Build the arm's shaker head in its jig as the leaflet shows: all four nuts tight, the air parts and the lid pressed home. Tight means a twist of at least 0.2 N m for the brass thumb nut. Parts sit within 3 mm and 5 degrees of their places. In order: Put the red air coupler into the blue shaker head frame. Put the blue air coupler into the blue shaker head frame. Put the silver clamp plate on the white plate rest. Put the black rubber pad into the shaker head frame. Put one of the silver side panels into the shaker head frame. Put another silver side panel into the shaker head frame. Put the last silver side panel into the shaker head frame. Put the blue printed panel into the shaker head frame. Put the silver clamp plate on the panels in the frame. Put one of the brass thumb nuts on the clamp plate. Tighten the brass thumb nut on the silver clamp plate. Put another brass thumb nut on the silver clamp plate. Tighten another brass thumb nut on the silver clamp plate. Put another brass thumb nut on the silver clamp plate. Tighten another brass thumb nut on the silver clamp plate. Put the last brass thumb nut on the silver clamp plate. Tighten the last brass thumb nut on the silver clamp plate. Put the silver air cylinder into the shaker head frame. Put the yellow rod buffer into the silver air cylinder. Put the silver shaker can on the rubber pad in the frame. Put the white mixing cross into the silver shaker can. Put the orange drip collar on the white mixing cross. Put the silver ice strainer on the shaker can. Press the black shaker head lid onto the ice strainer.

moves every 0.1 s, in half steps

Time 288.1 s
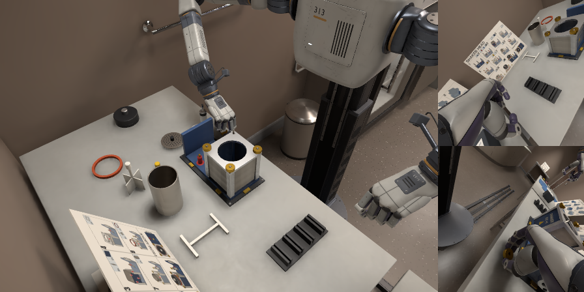C545 R499693457493599493570500429020t516529624i524564625m506563626r490540561l479540556e473600543 L579645337500600500597500524020t517477606i517428608m506456574r490460566l478461559e682592360

R500476500r500500497l500500498
R500488500t500510497i499496499l500501498
Rr500501497l500501498
Rm500493497l500501498
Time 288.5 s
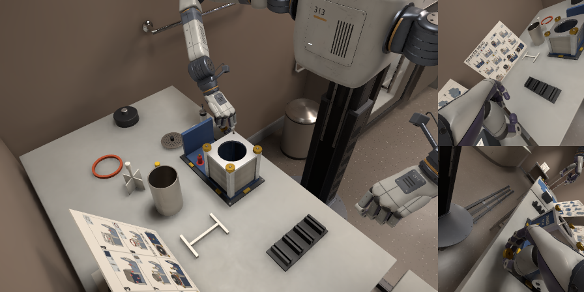C545 R499690458492599493570500429019t516529624i524564625m506563626r490540558l478541553e473599545 L579645337500600500597500524020t517477606i517428608m506456574r490460566l478461559e682592360

R500500500t500510497l500501498
Rr500501499
Rt499511497
R500496500r500502499
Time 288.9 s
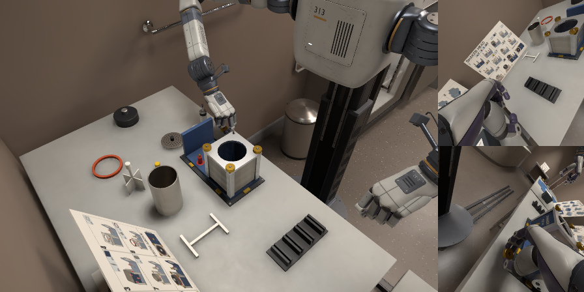C545 R499690458492599493570500429019t516529624i524564625m506563625r490542556l478542551e473599545 L579645337500600500597500524020t517477606i517428608m506456574r490460566l478461559e682592360

R500486500
R500470498t500512497m500493497
R501450496i499495499
R502432489
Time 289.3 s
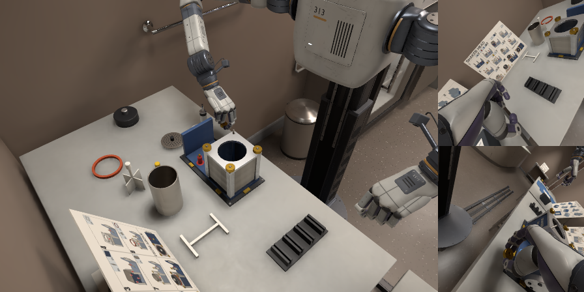C545 R499684457492599493570500429019t515529624i524564625m507563625r490543556l478542551e475598547 L578645337500600500597500524020t517477606i517428608m506456574r490460566l478461559e682592360

R504414477m499492497e501476506
R508406462e492472489
R512406441e479472463
R517414424502500498500e468470434
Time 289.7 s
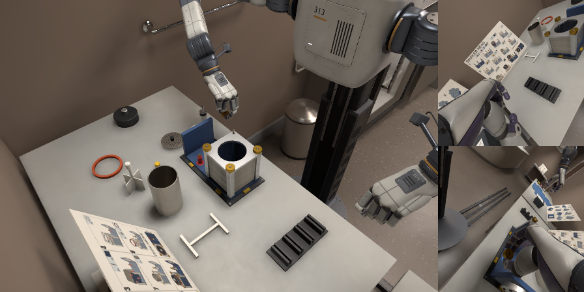C545 R501664448492599493570500429019t515529624i524563625m506562625r490543556l478542551e473593545 L579645337500600500597500524020t517477606i517428608m506456574r490460566l478461559e682592360

R519434411e463468413 Le500500500
R520448405e464472399
R520466413e472476405
R516482428500500498500e481484416
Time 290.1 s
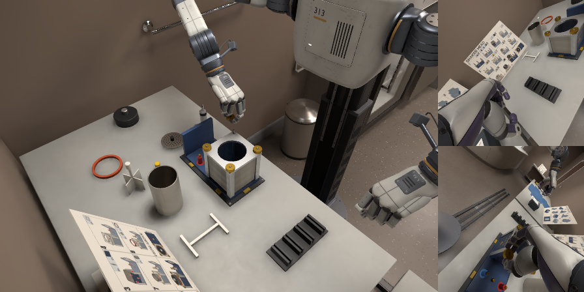C545 R505654430493600494570500429019t515529624i524563625m506562625r490543556l478542551e466587526 L579645337500600500597500524020t517477606i517428608m506456574r490460566l478461559e682592360

R512494449
R506502466
R503504483
R501506494
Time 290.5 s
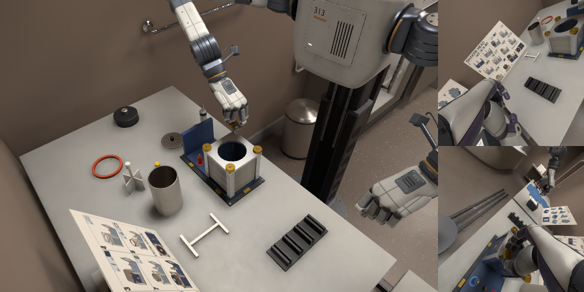C545 R506655424494600494570500429019t515529624i524563625m506562625r490543556l478542551e465586517 L579645337500600500597500524020t517477606i517428608m506456574r490460566l478461559e682592360

R500506500
hold
R500502500
R500502500
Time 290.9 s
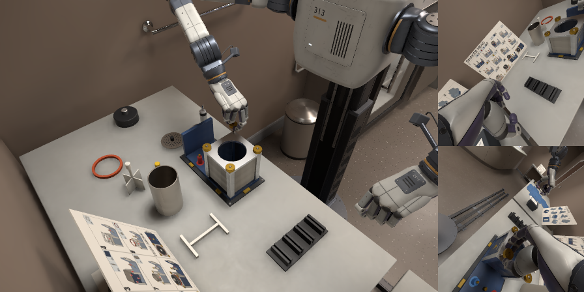C545 R506655424494600493570500429019t515529624i524563625m506562625r490543556l478542551e465586517 L579645337500600500597500524020t517477606i517428608m506456574r490460566l478461559e682592360

hold
hold
Rt499512497
hold
hold
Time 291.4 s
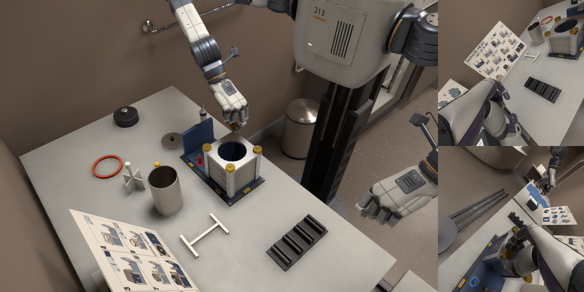C545 R506656424494600493570500429019t515529624i524563625m506562625r490543556l478542551e465586517 L579645337500600500597500524020t517477606i517428608m506456574r490460566l478461559e682592360

R500508500
R500516498502500498500
R502518498
R500514498
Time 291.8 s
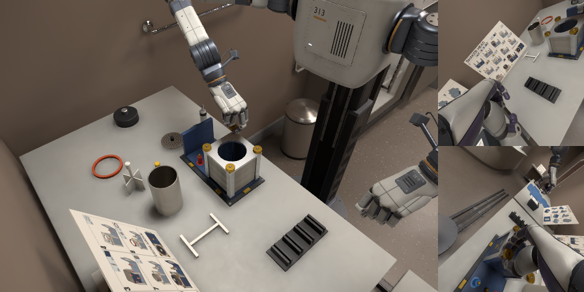C545 R506658424495600494570499429019t515529624i524563625m506562625r490543556l478542551e464587516 L579645337500600500597500524020t517477606i517428608m506456574r490460566l478461559e682592360

R500510500
hold
hold
hold
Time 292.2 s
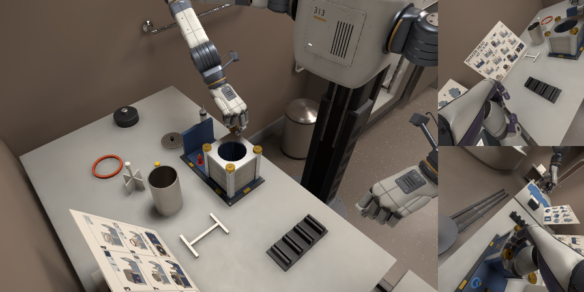C545 R506659424495600494570499429019t515529624i524563625m506562625r490543556l478542551e464588516 L579645337500600500597500524020t517477606i517428608m506456574r490460566l478461559e682592360

R500508500
R500514500500504500500
R500512500500528500500
R500504500502552498500
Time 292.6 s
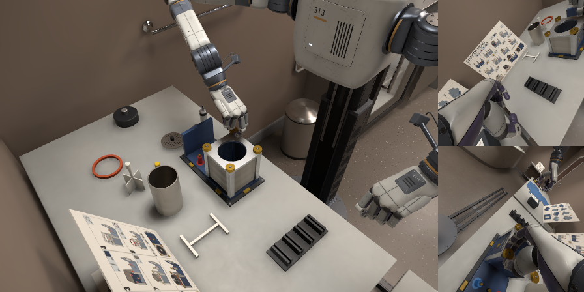C545 R506661424495600494568499427019t515529624i524563625m506562625r490543556l478542551e464588516 L579645337500600500597500524020t517477606i517428608m506456574r490460566l478461559e682592360

R502502500502566498500e501520518
R502502500501572496500e502562524 Le500498500
R500502500501580496500e503572516
R498502500501586496500
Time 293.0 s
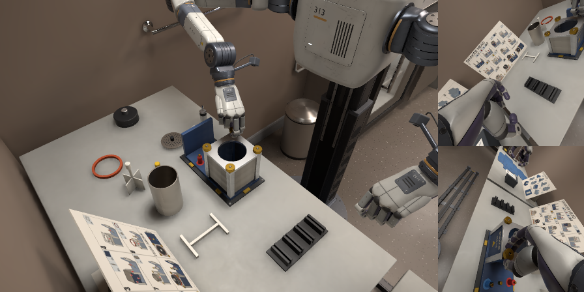C545 R506661424496600498521499402019t513529624i524563625m506563625r490543556l478542551e465596520 L578645337500600500597500524020t517477606i517428608m506456574r490460566l478461559e682592360

R500500498501588496500
R500500498499590496500
R500500500499592496500t503512497
R498500500500592498500e500538419
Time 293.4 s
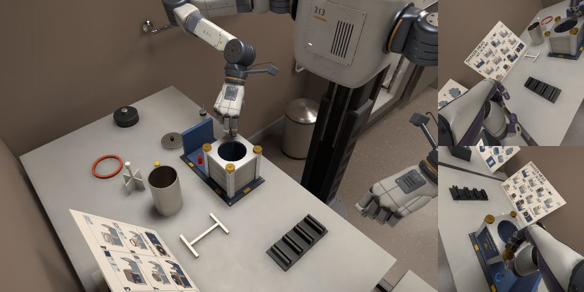C545 R506661424499600500460500408019t513529624i524563625m506562625r490543556l478542551e465605512 L579645337500600500597500524020t517477606i517428608m506456574r490460566l478461559e682592360

R500500498500582498500
R500500500500552500500
R500500500500522500500
hold
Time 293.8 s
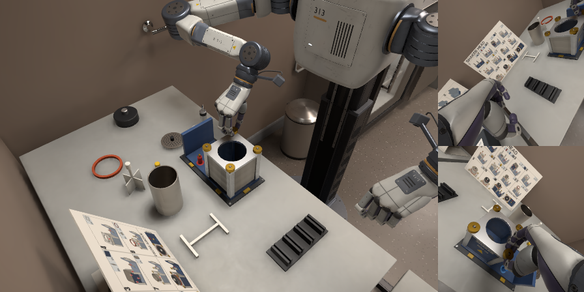C545 R506661424500600499428499430019t513529624i524563625m506562625r490543556l478542551e465610501 L579645337500600500597500524020t517477606i517428608m506456574r490460566l478461559e682592360

hold
Rt503508498i500498499m500495497
Rt501504499i500499499m500497499
Rt499500500i499500500m500501500
Rt499498500i500502500m500502500
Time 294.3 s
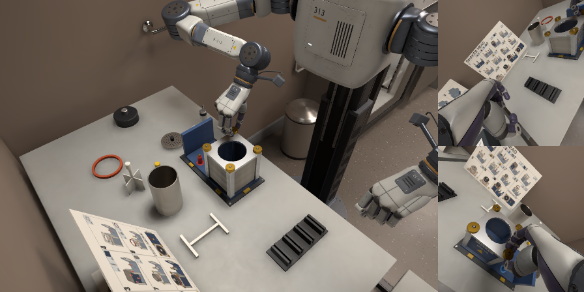C545 R506661424500600500428500430021t513527624i523564625m506563625r490543556l478542551e465610501 L579645337500600500597500524020t517477606i517428608m506456574r490460566l478461559e682592360

Rt500496500i500504500m500504500
Rt501493500i500509500m500510500r500498502l500499502
Ri500507500r500499504l501498503
Rt501497500m501506500r500497505l501498505
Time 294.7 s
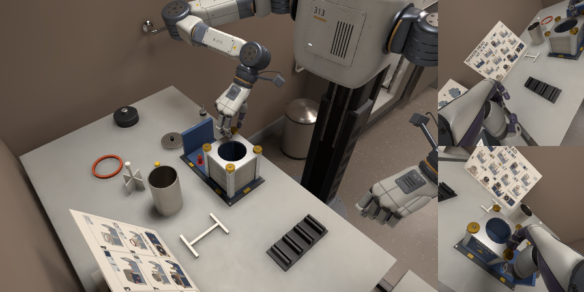C545 R506661424500600500428500430036t514521624i524572625m506572625r490541559l478540553e465610501 L579645337500600500597500524020t517477606i517428608m506456574r490460566l478461559e682592360

Rt501500500m501501500r500499506l500499503
Rl500500502
Rr500500504l500500502
R495502495500494500500
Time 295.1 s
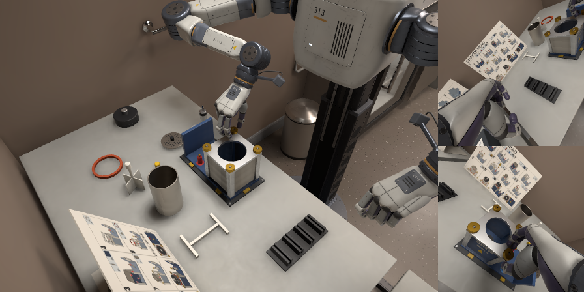C545 R506661424500600500428500430036t515521624i524572625m507572625r490540564l478539557e465610501 L579645337500600500597500524020t517477606i517428608m506456574r490460566l478461559e682592360

R490504488500486500500r500500502l500500502
R490502479500480500500l500500502
R501500469500476500500e499490494
R501500461500476500500e498486486
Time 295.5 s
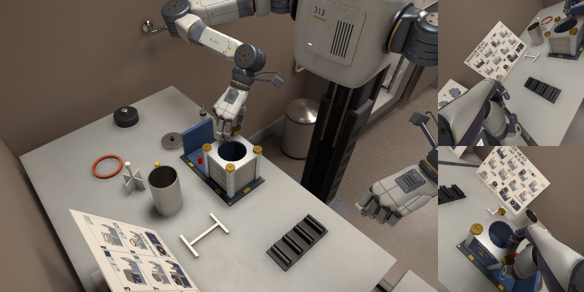C545 R506662420500600500439500421042t514515625i524572625m507572625r490540566l478539559e465608502 L579645338500600500597500524020t517477606i517428608m506456574r490460566l478461559e682592360

R493500457500476500500t501506499l501500501
R477500463498478500500t501509499
R465500476498478500500t499512498
R465500498498478500500t496509499
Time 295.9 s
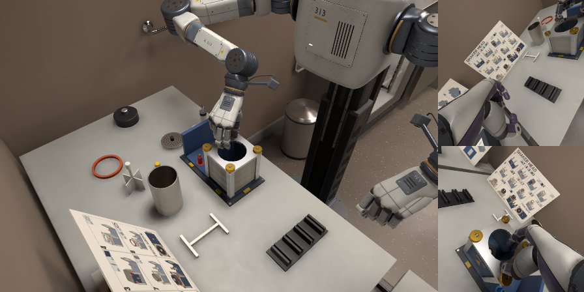C545 R502662413500600500452500412034t518524624i524572625m507572625r490540566l479539560e465606502 L579646337500600500597500524020t517477606i517428608m506456574r490460566l478461559e682592360

R473498519500476500500t495505499
R492498534500476500500t498499500
R510498537500478500500t500496501
R525500530500478500500
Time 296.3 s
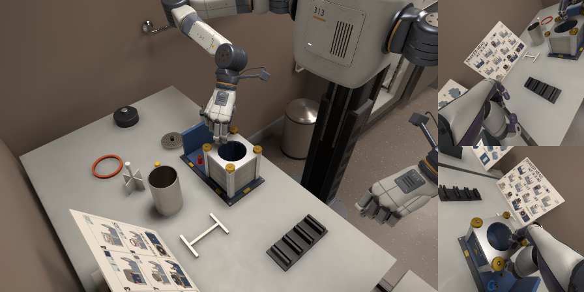C545 R500661419499600500467500406030t513527623i524572625m507572625r490540566l479539560e464604512 L578645337500600500597500524020t517477606i517428608m506456574r490460566l478461559e682592360

R536502522500476500500t502492501
R542502507500476498500t504493501
R543502489500478498500t507495501e498496476
R533500470500478500500t508499501
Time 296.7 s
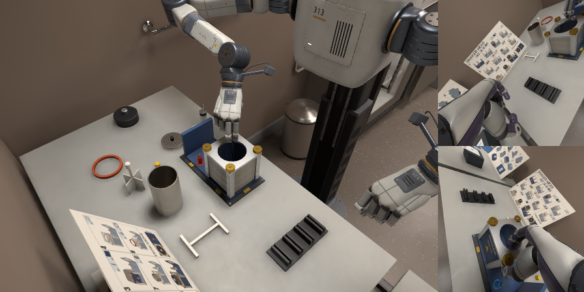C545 R506662421500600500481500402041t511516624i524572625m507572625r490540566l479539560e464604513 L578645338500600500597500524020t517477606i517428608m506456574r490460566l478461559e682592360

R517498457500478500500t507503500
R496500456500478500500t504506500
R480500465500478500500t500508500
R473500486500476500500t498507500
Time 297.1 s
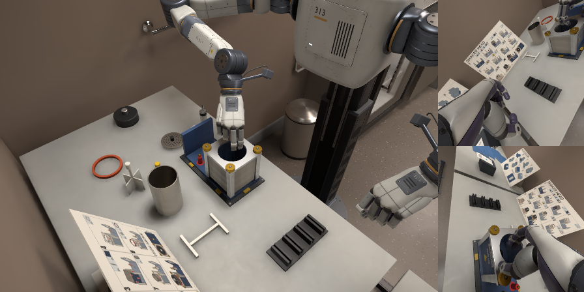C545 R507661412500600500498500400036t521521625i524572625m507572625r490540566l479539560e464602507 L579646337500600500597500524020t517477606i517428608m506456574r490460566l478461559e682592360

R470500505500476500500t495504499
R478502524500478500500t494501499
R488502537500478500500t494497500
R503502542500478500500t494493501
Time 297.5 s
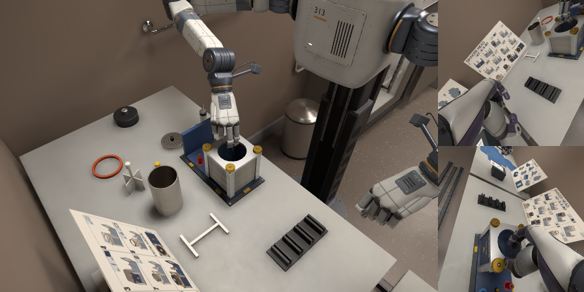C545 R503661417499600500514500401026t514531622i524572625m507572625r490540566l479539560e464599513 L579646337500600500597500524020t517477606i517428608m506456574r490460566l478461559e682592360

R519504541500476498500t498489502
R533504529500476498500t501488502
R544502509502476498500t505490502
R544500486502478500500t507495501e495492460
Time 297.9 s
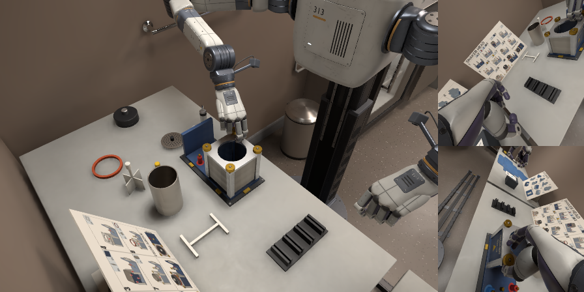C545 R509662421500600500530500405042t512515625i524572625m507572625r490540566l479539560e464598517 L578645338500600500597500524020t517477606i517428608m506456574r490460566l478461559e682592360

R533500468500478500500t506501500
R516500461500478500500t504505500
R498500462500476500500t501509499
R481498473500476500500t497511499
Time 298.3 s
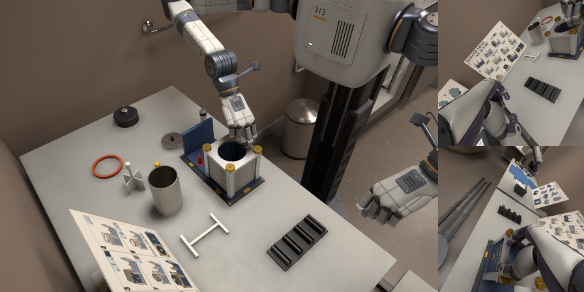C545 R513662415500600500545500411040t524517625i524572625m507572625r490540566l479539560e464597508 L579645337500600500597500524020t517477606i517428608m506456574r490460566l478461559e682592360

R469500487498478500500t493509499
R465500506500478500500t491504500
R468502528500476500500t492499500
R482502540500476500500t493495501
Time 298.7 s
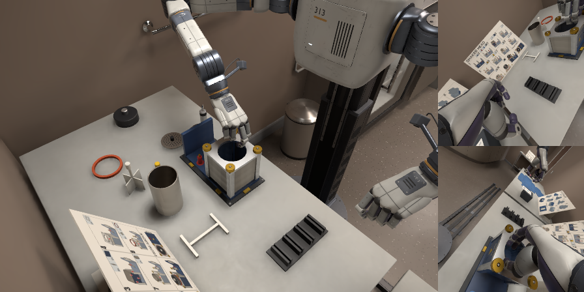C545 R507661416500600499559500419027t513530623i524572625m507572625r490540566l479539560e464597509 L579646337500600500597500524020t517477606i517428608m506456574r490460566l478461559e682592360

R500504547500476500500t496491501
R519504539502476500500t500490501
R533502527502476500500t505492501
R542500507502478500500t508496501
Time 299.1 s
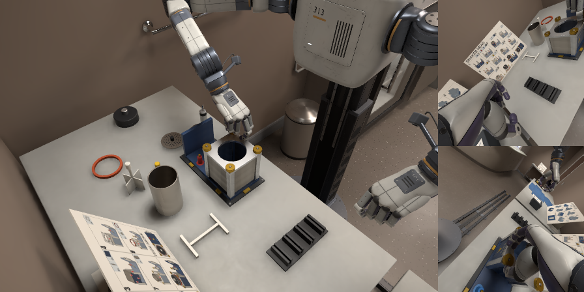C545 R510662423500600499571500430042t508515624i524572625m507572625r490540566l479539560e464598513 L578645337500600500597500524020t517477606i517428608m506456574r490460566l478461559e682592360

R545500488502478500500t509501501
R536500474502476500500t508507501e497502448
R521500466500476500500t504513500e499504447
R507500470500482500500t498515499e499500462
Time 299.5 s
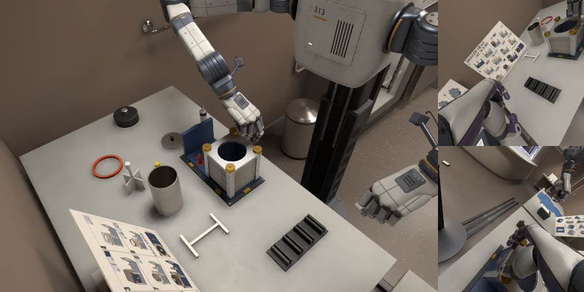C545 R516662419500600500581500441040t524517625i524572625m507572625r490540566l479539560e464599505 L579645338500600500597500524020t517477606i517428608m506456574r490460566l478461559e682592360

R499500480t494512499e501504480
Rt495507499e501500492
Rt497500500
Rt498496500
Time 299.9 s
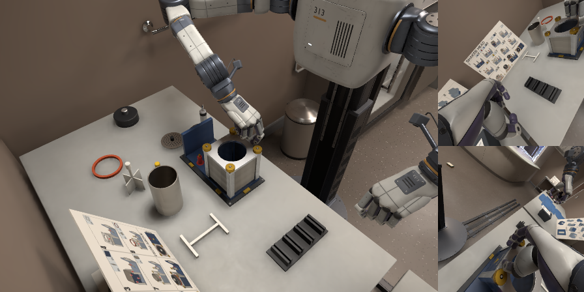C545 R516662417500600500582500443032t516525624i524572625m507572625r490540566l479539560e464599502 L578645337500600500597500524020t517477606i517428608m506456574r490460566l478461559e682592360

hold
hold
R491500497500494500500t500497500
R479500494500486500500
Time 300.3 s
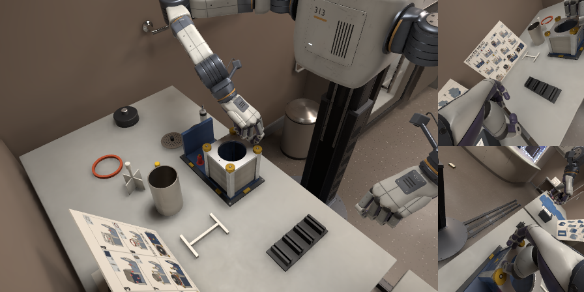C545 R516661417500600500583500444034t516524624i524572625m507572625r490540566l479539560e464599502 L579645337500600500597500524020t517477606i517428608m506456574r490460566l478461559e682592360

R467502500500480500500
R464502512500478500500t498495501
R466502528500476500500t498492501
R479504540500476500500t501490502
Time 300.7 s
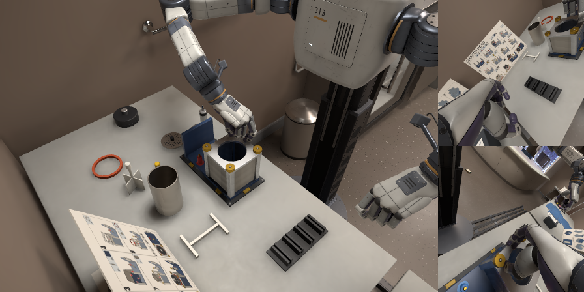C545 R509661419500600500591500459034t511523624i524572625m507572625r490540566l479539560e464600503 L579646337500600500597500524020t517477606i517428608m506456574r490460566l478461559e682592360

R498502545500476500500t503491501
R519500539502478500500t505495501
R534500523502478500500t503499500
R541500505502478500500t502501500e500496474
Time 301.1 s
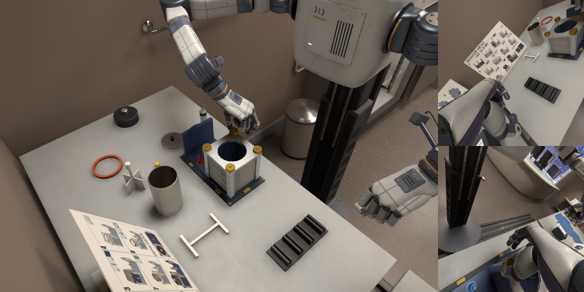C545 R513662426500600500596500474043t516514625i524572625m507572625r490540566l479539560e464601505 L579645338500600500597500524020t517477606i517428608m506456574r490460566l478461559e682592360

R537500490500476500500t501504500
R528500477500476500500t499507500
R511498470500478500500t496509499
R493498469500478500500t492509499
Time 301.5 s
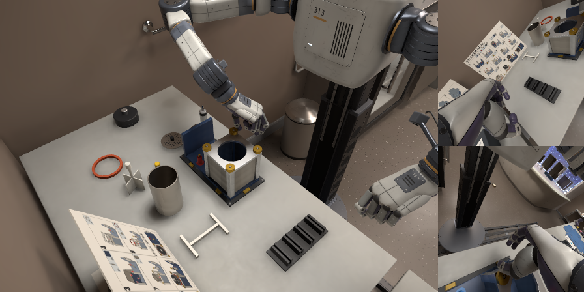C545 R517661423500600500599500489035t523523624i524572625m507572625r490540566l479539560e464601497 L579645338500600500597500524020t517477606i517428608m506456574r490460566l478461559e682592360

R473500474498476500500t490505499
R459502489500476500500t490499500
R457504507500476500500t492494501
R462502525500478500500t496491501
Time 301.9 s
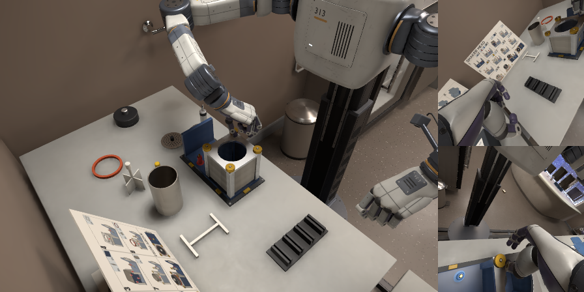C545 R511662421500600500600500506031t509526623i524572625m507572625r490540566l479539560e465602493 L579646337500600500597500524020t517477606i517428608m506456574r490460566l478461559e682592360

R478502536500478500500t500491501
R497500541500478500500t505493501e497496519
R519500537500476500500t508497501e499494506
R533500529502476500500t509502501e501494492
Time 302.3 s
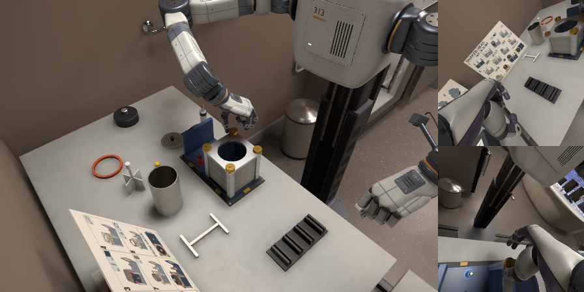C545 R510662427500600499598500520045t509512624i524572625m507572625r490540566l479539560e464602496 L578645337500600500597500524020t517477606i517428608m506456574r490460566l478461559e682592360

R541500513502478500500t508508500
R540500495500478500500t504512500
R532498476500476500500t499514499
R521500460500476500500t494510499
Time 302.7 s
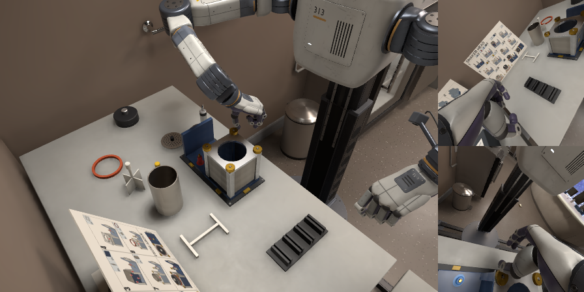C545 R517661427500600500593500537034t520523624i524572625m507572625r490540566l479539560e465602489 L579645338500600500597500524020t517477606i517428608m506456574r490460566l478461559e682592360

R496500454500476500500t492505499
R463502464500476500500t496500500
R443500487500478500500t498497500
R439500512500478500500e497490507
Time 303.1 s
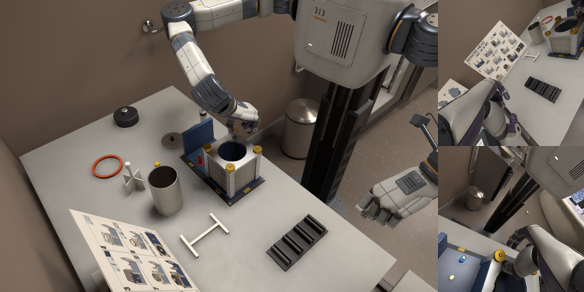C545 R512662421500600500587500550033t515524624i524572625m507572625r490540566l479539560e468602481 L579646337500600500597500524020t517477606i517428608m506456574r490460566l478461559e682592360

R457498520500482500500t500497500
R480498512
R496500501
hold
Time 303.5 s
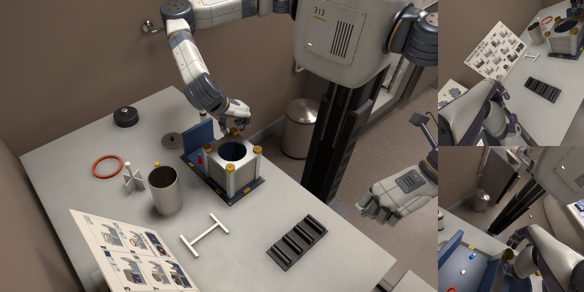C545 R506662424500600500583500556036t515522624i524572625m507572625r490540566l479539560e467601483 L579645337500600500597500524020t517477606i517428608m506456574r490460566l478461559e682592360

hold
R507500507
R513500514
R513500526
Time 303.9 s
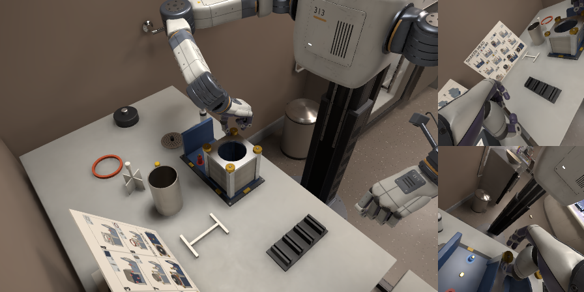C545 R508662425500600500583500556037t514520624i524572625m507572625r490540566l479539560e467601484 L579645337500600500597500524020t517477606i517428608m506456574r490460566l478461559e682592360

R508500533
R518500535t501503500
R531500529t501506500
R541500513
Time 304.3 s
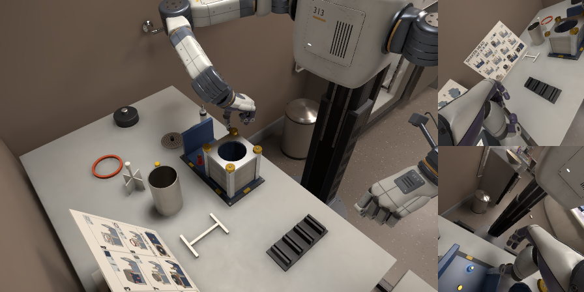C545 R510662431500600500583501556042t518515625i524572625m507572625r490540566l479539560e466601488 L578645337500600500597500524020t517477606i517428608m506456574r490460566l478461559e682592360

R542500495t497510499e503498483
R530500475t495508499
R512500461t493505499
R487500462t496501499
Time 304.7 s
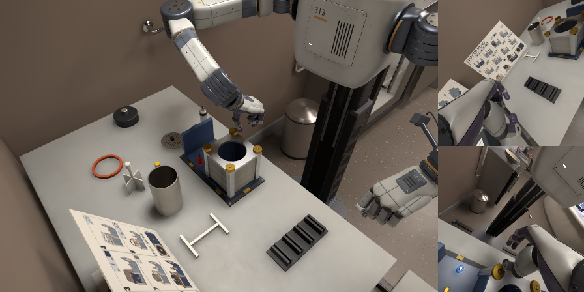C545 R516662427500600500583500556029t515528623i524572625m507572625r490540566l479539560e467601484 L579645337500600500597500524020t517477606i517428608m506456574r490460566l478461559e682592360

R469500471t497498500
R460500491t499495501
R458502505t502491502
R462502504t505490502
